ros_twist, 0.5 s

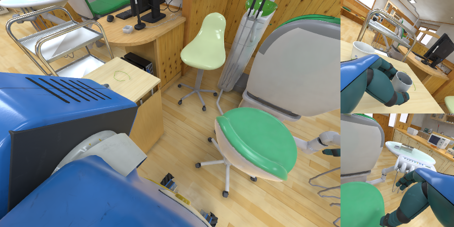R 499 -212 968, 30 27 -91, 67 -74 0, 80, tips 15 -1 124, 21 94 125, 4 95 125. L 278 632 803, 96 4 -28, 5 -100 0, 32, tips 15 -21 124, 21 -67 125, 4 -69 125. Base. Head 41 54. Camera 106 48 1311, 44 38 -81, 66 -75 0

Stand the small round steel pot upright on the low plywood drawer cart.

right_twist: {linear: {x: 0.000, y: 0.000, z: 0.000}, angular: {x: 0.00, y: 0.00, z: 0.00}}
right_gripper: {position: 0.080}
right_thumb: {thumb_x: 0.000, thumb_y: 0.000, thumb_z: 0.000}
right_index: {index_x: 0.000, index_y: 0.000, index_z: 0.000}
right_middle: {middle_x: 0.000, middle_y: 0.000, middle_z: 0.000}
left_twist: {linear: {x: 0.003, y: 0.001, z: -0.065}, angular: {x: 0.00, y: 0.08, z: 0.00}}
left_gripper: {position: 0.018}
left_thumb: {thumb_x: 0.000, thumb_y: 0.000, thumb_z: 0.000}
left_index: {index_x: 0.000, index_y: 0.000, index_z: 0.000}
left_middle: {middle_x: 0.000, middle_y: 0.000, middle_z: 0.000}
cmd_vel: {linear: {x: 0.000, y: 0.000}, angular: {z: -0.002}}
head: {pan: 0.00, tilt: 0.00}
